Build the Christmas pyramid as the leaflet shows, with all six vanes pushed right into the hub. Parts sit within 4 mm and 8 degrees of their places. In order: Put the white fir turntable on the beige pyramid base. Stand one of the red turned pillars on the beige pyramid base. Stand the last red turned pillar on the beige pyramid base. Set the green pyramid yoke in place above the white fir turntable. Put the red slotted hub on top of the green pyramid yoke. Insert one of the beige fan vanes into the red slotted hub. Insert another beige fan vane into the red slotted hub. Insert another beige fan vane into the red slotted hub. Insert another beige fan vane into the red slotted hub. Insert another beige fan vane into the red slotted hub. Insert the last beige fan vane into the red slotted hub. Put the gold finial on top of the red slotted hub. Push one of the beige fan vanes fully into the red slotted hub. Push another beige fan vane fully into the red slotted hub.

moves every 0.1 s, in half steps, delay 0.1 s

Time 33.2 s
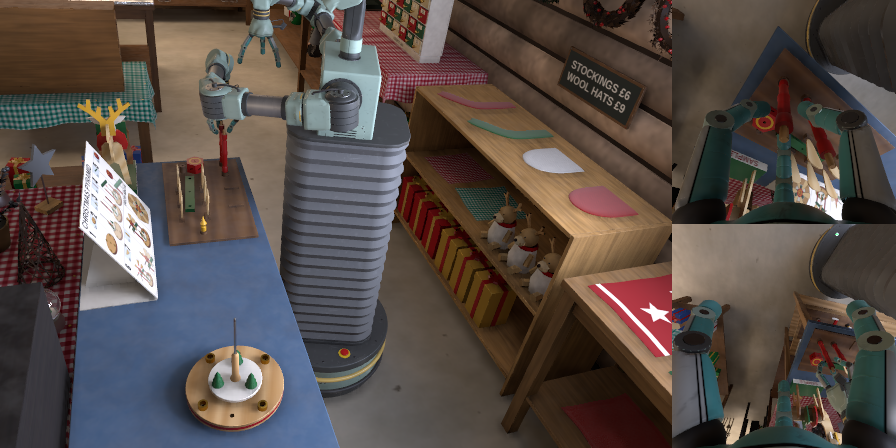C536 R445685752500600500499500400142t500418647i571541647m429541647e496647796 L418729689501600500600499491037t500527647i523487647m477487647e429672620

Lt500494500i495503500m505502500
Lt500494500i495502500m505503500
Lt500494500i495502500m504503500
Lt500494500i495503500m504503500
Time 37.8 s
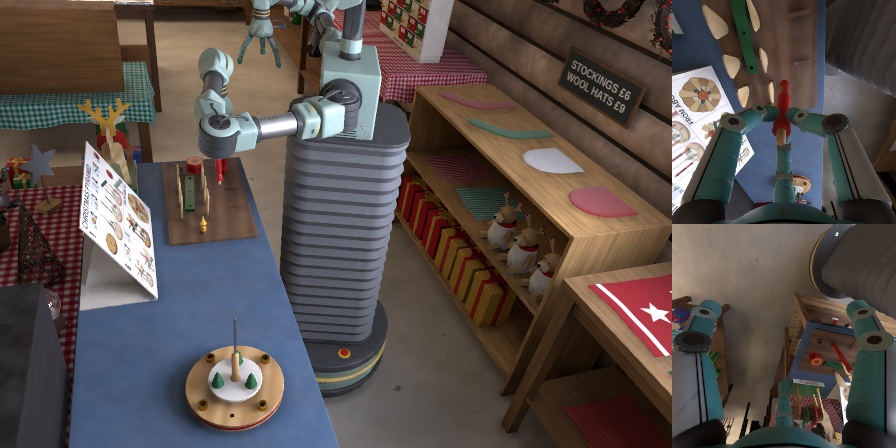C536 R445685752500600500500500400142t500418647i571541647m429541647e496647796 L429703613500600500577500563012t500511646i513492646m487493646e443663547

L557508359500460498500
L557508359500458498500
L557508357500458500500
L555508359498458500500
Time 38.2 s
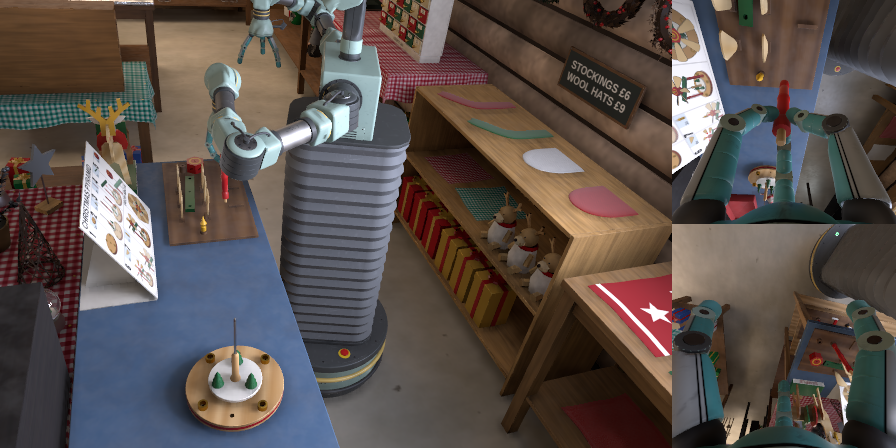C536 R445685752500600500500500400142t500418647i571541647m429541647e496647796 L437705591500600500562500579011t500511646i513492646m487493646e461665528

L553508357498458500500
L553508357498458500500
L551508358498458500500
L549508358498460500500
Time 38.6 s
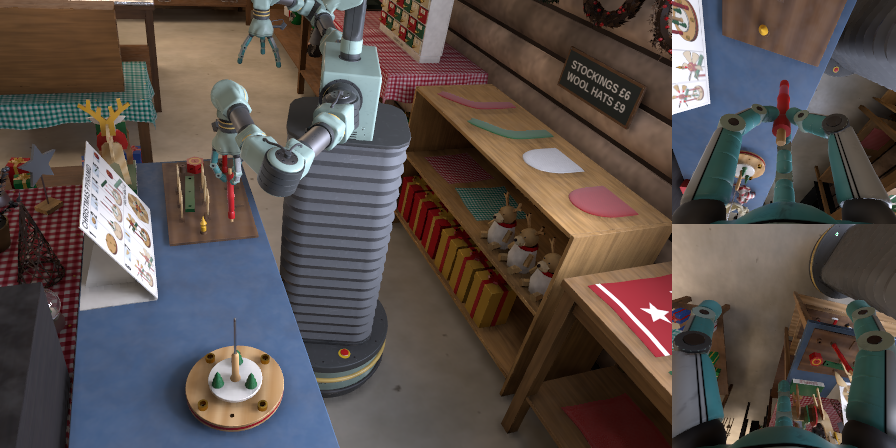C536 R445685752500600500499500400142t500418647i571541647m429541647e496647796 L445706569500600499542501591011t500511646i513492646m487493646e486664514

L547508356498460500500
L545508357498458500500
L545510355498458500500
L543510355498458500500m536518469
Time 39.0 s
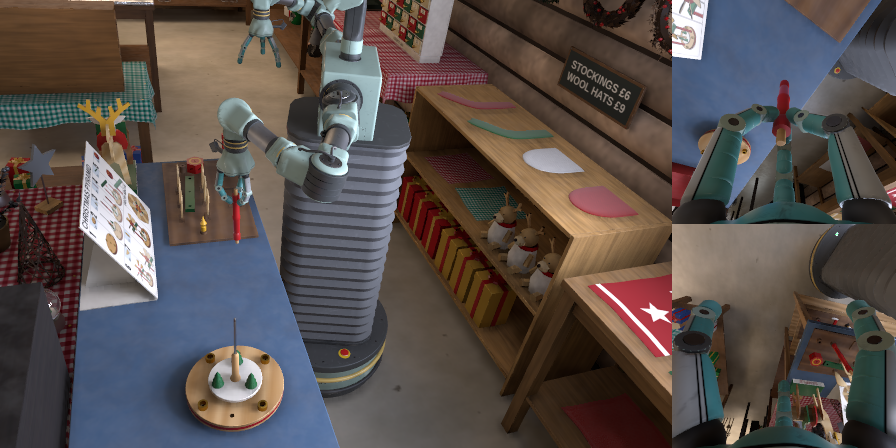C536 R445685752500600500499500400142t500418647i571541647m429541647e496647796 L452708546500600499521501598011t500511645i513492646m487493646e510661509

L538510353498458500500
L534508354498458500500
L532508352498458500500
L528508353498460500500
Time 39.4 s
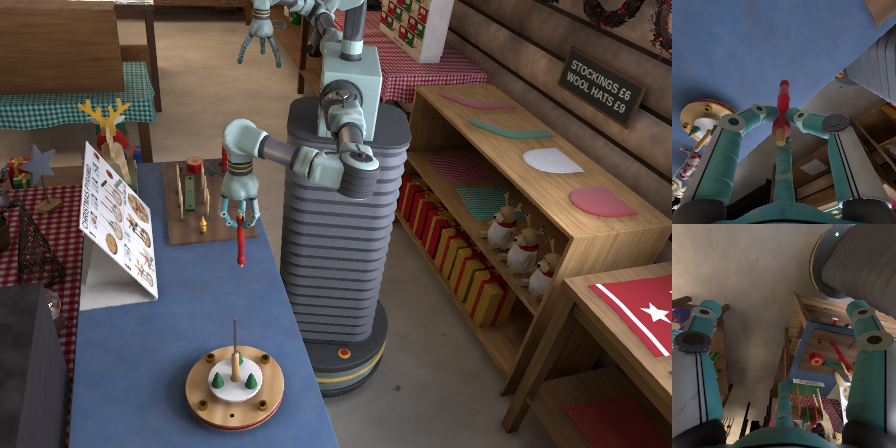C536 R445685752500600500499500400142t500418647i571541647m429541647e495647796 L458710524501600499498501600011t500511645i513492646m487492646e526657509

L526510353498460500500
L523510356498460500500
L521512360496460501500
L520512364496462503500
